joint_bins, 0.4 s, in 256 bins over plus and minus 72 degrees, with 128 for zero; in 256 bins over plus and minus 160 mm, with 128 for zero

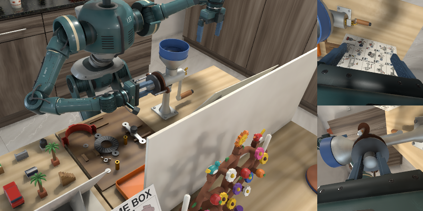R joints 34 45 -43 110 -46 46 17, 411 -33 974, 0 100 -1, 0 -1 -100, 32. L joints 128 47 -97 88 116 -111 44, 440 265 1150, 0 0 -100, 0 100 0, 110. Torso joints 330. Base. Camera 1192 -697 1682, -58 54 -62, 64 77 7

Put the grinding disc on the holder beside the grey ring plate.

125 140 136 124 136 141 123 1 128 128 128 128 128 128 128 255 128 128 128 128
